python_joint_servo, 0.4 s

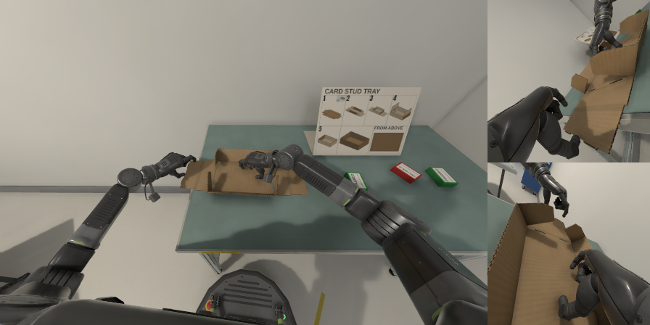R joints 55 21 -65 82 65 -46 -15, 527 34 15, 10 17 -98, 45 87 20, 38, tips 14 11 114, 15 85 118, 6 44 74, -10 40 66, -22 39 59. L joints 8 42 -5 92 99 -38 -70, 519 299 26, 53 -29 -80, -56 58 -59, 42, tips 14 -7 117, 15 -85 118, 6 -44 74, -10 -40 66, -21 -39 59. Torso joints 283. Base. Head 6 46. Camera 92 10 571, 66 8 -75, 11 -99 0
right.servo_j([0.962, 0.374, -1.128, 1.437, 1.137, -0.804, -0.260])
right.gripper.move(0.038)
right.move_thumb(0.014, 0.011, 0.114)
right.move_index(0.015, 0.085, 0.118)
right.move_middle(0.006, 0.044, 0.074)
right.move_ring(-0.010, 0.040, 0.066)
right.move_little(-0.022, 0.039, 0.059)
left.servo_j([0.136, 0.732, -0.087, 1.607, 1.735, -0.655, -1.214])
left.gripper.move(0.042)
left.move_thumb(0.014, -0.007, 0.117)
left.move_index(0.015, -0.085, 0.118)
left.move_middle(0.006, -0.044, 0.074)
left.move_ring(-0.010, -0.040, 0.066)
left.move_little(-0.021, -0.039, 0.059)
torso.move(0.283)
base.move(0.000, 0.000, 0.000)
head.move(0.110, 0.798)

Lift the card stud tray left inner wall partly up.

right.servo_j([0.941, 0.373, -1.129, 1.417, 1.153, -0.773, -0.294])
right.gripper.move(0.040)
right.move_thumb(0.016, 0.010, 0.116)
right.move_index(0.015, 0.085, 0.119)
right.move_middle(0.006, 0.044, 0.075)
right.move_little(-0.021, 0.038, 0.060)
left.servo_j([0.140, 0.747, -0.090, 1.629, 1.723, -0.651, -1.177])
left.gripper.move(0.041)
left.move_thumb(0.017, -0.009, 0.117)
left.move_index(0.015, -0.086, 0.118)
left.move_middle(0.006, -0.044, 0.075)
left.move_ring(-0.010, -0.041, 0.066)
left.move_little(-0.021, -0.039, 0.060)
